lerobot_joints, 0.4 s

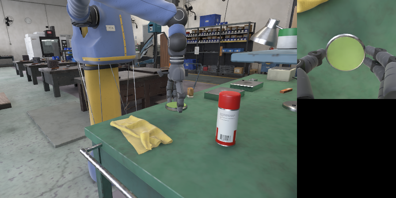R joints 97 26 -118 76 -67 12 -4, 908 -204 925, -1 1 -100, -82 57 1, 90, tips 0 -60 177, 15 52 178, -15 53 178. Torso joints 788. Camera 1411 -822 1175, -71 64 -28, 67 74 -3
{"j1.pos": 97.2, "j2.pos": 26.0, "j3.pos": -118.1, "j4.pos": 76.3, "j5.pos": -67.1, "j6.pos": 12.4, "j7.pos": -4.4, "grip.pos": 59, "thumb_x.pos": 0.0, "thumb_y.pos": -59.7, "thumb_z.pos": 176.6, "index_x.pos": 15.2, "index_y.pos": 52.3, "index_z.pos": 178.0, "middle_x.pos": -15.2, "middle_y.pos": 52.8, "middle_z.pos": 178.1, "t1.pos": 788.3}

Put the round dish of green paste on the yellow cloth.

{"j1.pos": 96.4, "j2.pos": 26.2, "j3.pos": -120.5, "j4.pos": 64.1, "j5.pos": -67.0, "j6.pos": 16.9, "j7.pos": -15.7, "grip.pos": 49, "thumb_x.pos": 0.0, "thumb_y.pos": -42.4, "thumb_z.pos": 175.7, "index_x.pos": 15.2, "index_y.pos": 37.1, "index_z.pos": 176.8, "middle_x.pos": -15.2, "middle_y.pos": 37.7, "middle_z.pos": 176.9, "t1.pos": 788.4}
